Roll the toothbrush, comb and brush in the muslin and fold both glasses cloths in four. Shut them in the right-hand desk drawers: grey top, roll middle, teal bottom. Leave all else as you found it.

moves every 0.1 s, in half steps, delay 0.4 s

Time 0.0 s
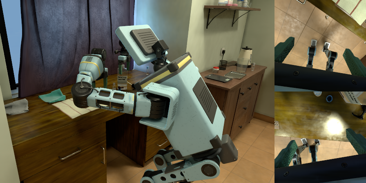C521 R480613645499600500542500591110e547592666 L450616549500600500542500591110e442595480

hold
R500494500 L500494500
R500482500e502484498 L500482500e504482500
R502466498e504466496 L502466500e506466499
R502454498e505454494 L502454500e508454499
R500448500500500500500e501452494 L502448500e508452501
R498444502e501450494 L500444500500500502500e508450501
R500450500e501454494 L498450500e508452499
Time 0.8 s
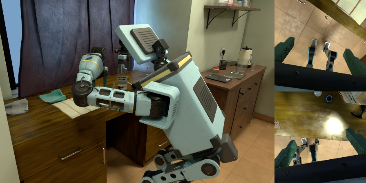C521 R481608644499600501542500591110e547588665 L450611549500600500542500591110e442591480

R500452500e503454494 L498454500e508452499
R500456500e503454494 L500456500e508454499
R500458500e502458496 L500458500e506458499
R500460500e502458496 L500460500e506460499
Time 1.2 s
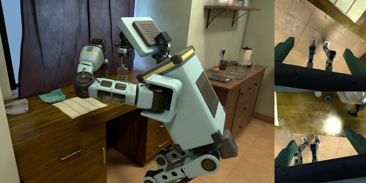C521 R481596644499600500542500591110e547577664 L450599549499600500542500591110e444580480

R498466500e504458496 L498466500e506462497
R498480500e506472499 L500480500500500498500e504472496
L500494500
R500502502
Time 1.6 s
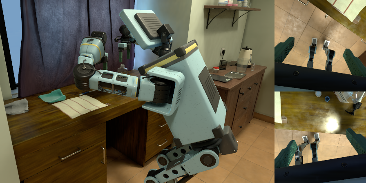C521 R481588644499600500542500591110e547568663 L450591549499600500542501591110e445570480

hold
L500496500
hold
B500500498
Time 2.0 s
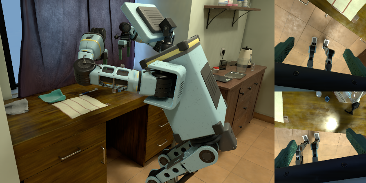C521 R480586645499600500542500591110e548564662 L450589549500600500542500591110e446567479

B500500488
B500500471
B500500454
B500500442
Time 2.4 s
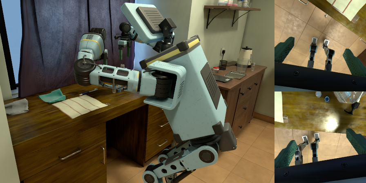C521 R481586645499600501542500591110e548564662 L450589550500600500542500591110e446567480

B500500436
B500500435
B500500440
B500500451
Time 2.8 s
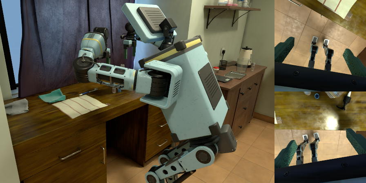C521 R500586657499600501555500584110e565564664 L455589567500600500555500584110e442567495

B500500466
B500500484
hold
hold
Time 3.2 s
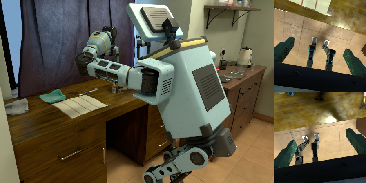C521 R521586666499600501567500574110e591564663 L463588584500600500567500574110e439567519

R516522524500500500460e526494500 B500500499
R534544549500500500460e552490501
R545550564500500500460e556488499
R543546564500500500466e548498498
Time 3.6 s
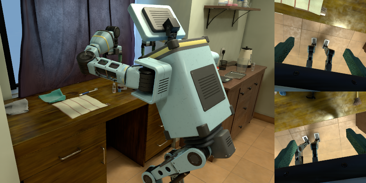C521 R525586668499600501569500573110e594564662 L465589587500600500569500572110e439567522

R539548560500500500500
R539550558
R541552556
R543550556
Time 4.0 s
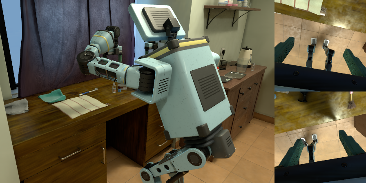C521 R533596679500600501569500572066e605563662 L465589587500600500569500572110e439567523

R543550556
R541550558
R541550560e518512498
R537550557
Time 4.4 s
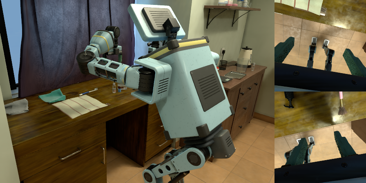C521 R542606692499600500569500572060e612568662 L465588587500600500569500572110e439567523

R518558552
R496566548
R484568545
R485564539
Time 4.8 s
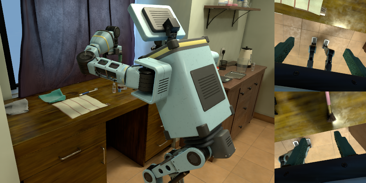C521 R551619706499600500569500572060e615571662 L465588587500600500569500572110e439567523

R492540523
R497514508
hold
hold
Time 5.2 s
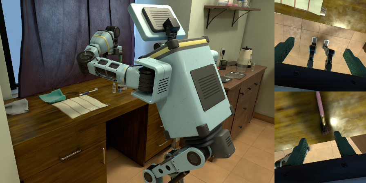C521 R549631714500600500569500572060e607577663 L465589587500600500569500572110e439567523

hold
hold
hold
R498498502
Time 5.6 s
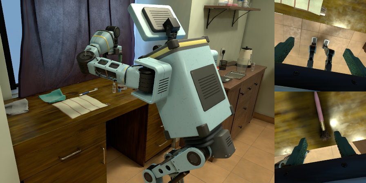C521 R549633715499600501569500572060e606577663 L465588587500600500569500572110e439567523

hold
R498500500
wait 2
R497534510500498500485
R492568519
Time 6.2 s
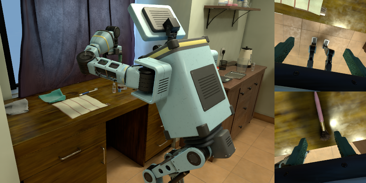C521 R548633715499600501569500572060e606577663 L465588587500600500569500572110e439567523

R488584523
R488578523
R493558513
R497536506
R498524502
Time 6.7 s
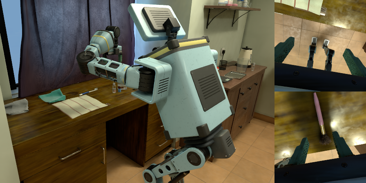C521 R547642717500600500568500573045e601582663 L465588587500600500569500572110e439567523

R498526500
R498528500
R500526500
R500516498
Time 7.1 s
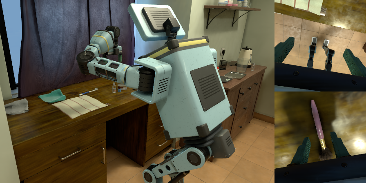C521 R546654720500600501568500573045e596587662 L465588587500600500569500572110e439567523

hold
R500500500
hold
hold
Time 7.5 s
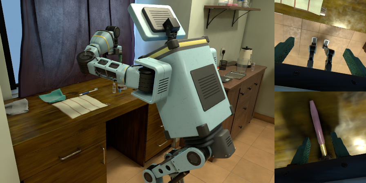C521 R546659720500600501568500573045e595590662 L465588587500600500569500572110e439567523

R500504500
R500506500
R500508500
R500510498
hold
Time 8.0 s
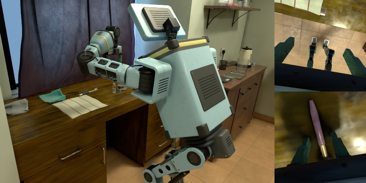C521 R546660720499600501568500573045e595590662 L465588587500600500569500572110e439567523

hold
R500500500
R500496500
hold
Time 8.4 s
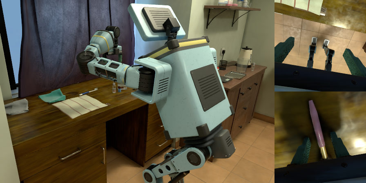C521 R546661720499600501568500573045e595590662 L465588587500600500569500572110e439567523

hold
R500498500
hold
R500500500500500500494
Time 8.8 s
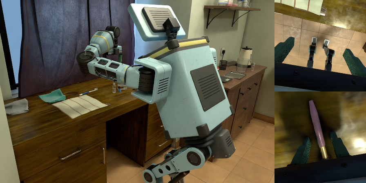C521 R546660720499600501568500573045e595590662 L465588587500600500569500572110e439567523

hold
R502500500500500500494
hold
R500500500500500500494
hold
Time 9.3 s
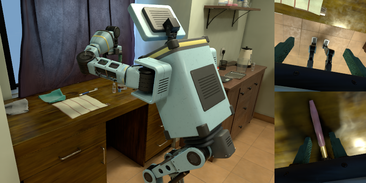C521 R546660720499600501568500573034e595590662 L465588587500600500569500572110e439567523

R500500500500500500494
R500500500
R500500500500500500494
hold
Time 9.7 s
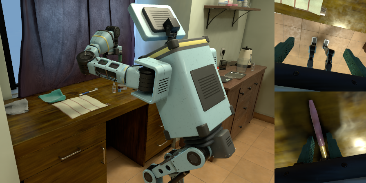C521 R546660720499600501568500573022e595590662 L465588587500600500569500572110e439567523

R500500500500500500494
hold
R500500500500500500496
hold
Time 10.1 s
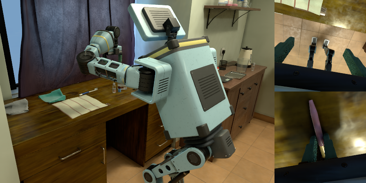C521 R546660720499600501568500573016e595590662 L465588587500600500569500572110e439567523

R500500500500500500496
R500500500500500500504
hold
R500498500
R500482500
R502464498
R504454498e516472505
R505454494
R506446482500488500500
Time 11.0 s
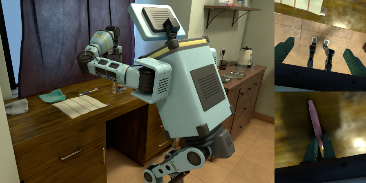C521 R546660720500600501568500573013e595589662 L465588587500600500569500572110e439567523

R505436470500476500500
R507430464498472500500
R507428463498472500500
R505428462498470500500
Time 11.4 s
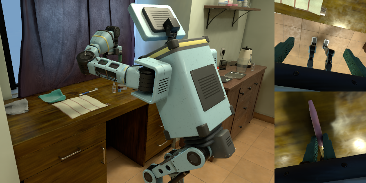C521 R547650719499600501568500574013e601584663 L465588587500600500569500572110e439567523

R505430462500470500500
R505430462500472500500e526470498
R505434462498472498500
R496446453498468498500
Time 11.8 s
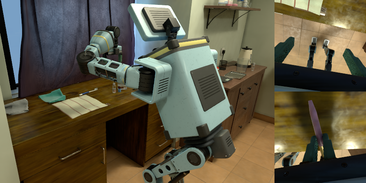C521 R548633710499600501548500588013e610578663 L465588587500600500569500572110e439567523

R485458444498466500500
R481466442500466500500
R481466446500464500500
R479466446498464500500
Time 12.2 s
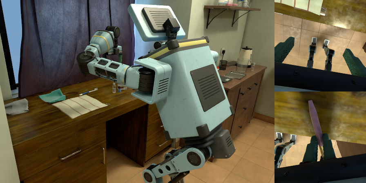C521 R549621703500600501531499595013e615573662 L465588587500600500569500572110e439567523

R477466446498466500500
R479464446500466500500
R481464448500464500500e492480501
R481464446500464500500
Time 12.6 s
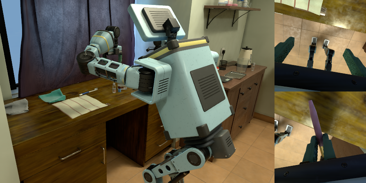C521 R545612689499600500502500600013e615571662 L465588587500600500569500572110e439567523

R481464444500466500500
R481466444498466500500
R482468450498468500500
R489480469500480500500
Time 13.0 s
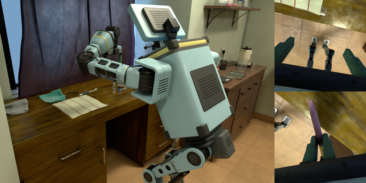C521 R540604678499600501475499597013e614568662 L465588587500600500569500572110e439567523

R495494488
hold
hold
hold
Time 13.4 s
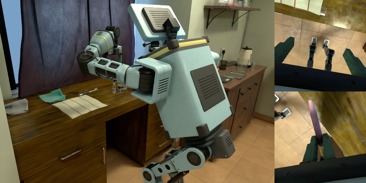C521 R537598668499600500455499590013e610566662 L465589587500600500569500572110e439567523

B502503500
B505507500
B509512501
B513517501
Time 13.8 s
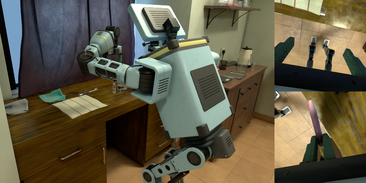C521 R537598667499600500455499589013e610566662 L465588587500600500569500572110e439567523

B517521500
B520525500
B523529500
B525532501
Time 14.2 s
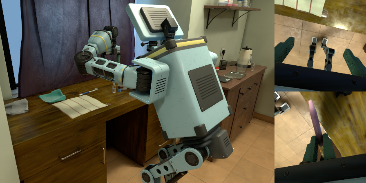C521 R529598666499600500455499589013e604566661 L458588586500600500569500572110e433567521

B527535501
B528536501
B529537500
B529537500
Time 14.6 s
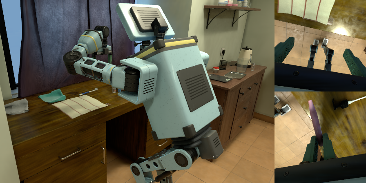C521 R516598664499600500455499589013e589566659 L444588584500600500569500572110e418567519

B529537500
B529537501
B527535501
B525532500
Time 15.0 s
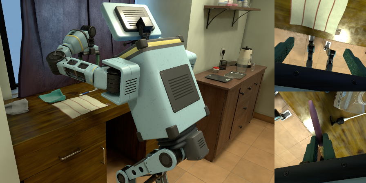C521 R493598661499600500455499589013e569566656 L421588581500600500569500572110e398567516

B523529500
B521526500
B517522501
B514518501
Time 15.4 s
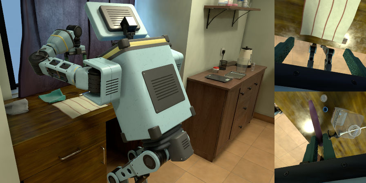C521 R476598658499600500455499589013e550566654 L405589578500600500569500573110e379567513

B510513500
B506508500
hold
hold
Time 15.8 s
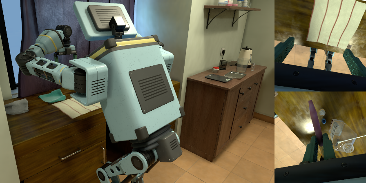C521 R463598656499600500455499589013e537566652 L392589576500600500569500573110e367567511

hold
hold
hold
L519514508500514500460e502492502
